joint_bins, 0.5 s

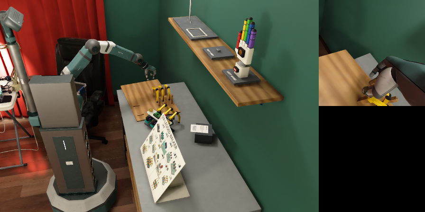R joints 64 39 84 19 1, 376 -601 156, 2 -1 -100, 43 -90 2, 20, tips 15 22 124, 15 72 126, 6 43 74. Torso joints 602. Base. Camera -1552 -529 1258, 81 -6 -58, -7 -100 0

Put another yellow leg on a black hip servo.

143 131 135 118 127 54 128 128 128 128 128 128 128 128 128 128 128 128 128
